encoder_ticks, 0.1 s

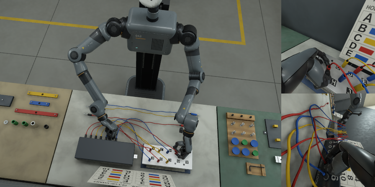R joints 36 59 -68 92 18 -2 -6, 652 -171 46, 72 -1 -70, 15 98 14, 0, tips 14 35 122, 24 56 125, 6 45 63, -14 43 56. L joints 21 27 -16 88 19 -53 83, 708 240 101, 39 -60 -70, -74 -66 16, 1, tips 16 -33 107, 25 -57 109, 6 -45 63, -14 -43 56. Torso joints 730. Base. Camera 965 23 1394, -44 -3 -90, -12 99 3
2461,2716,1278,3093,2253,2022,1978,0,14,35,122,24,56,125,6,45,63,-14,43,56,2285,2351,1870,3050,2265,1447,2994,1,16,-33,107,25,-57,109,6,-45,63,-14,-43,56,730,0,0,2048

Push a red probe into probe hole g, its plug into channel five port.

2485,2702,1260,3062,2264,2036,1977,0,21,66,109,21,25,107,6,45,63,-13,43,56,2291,2350,1869,3040,2267,1450,2992,0,19,-42,103,24,-47,103,6,-45,64,-14,-43,56,730,0,0,2048
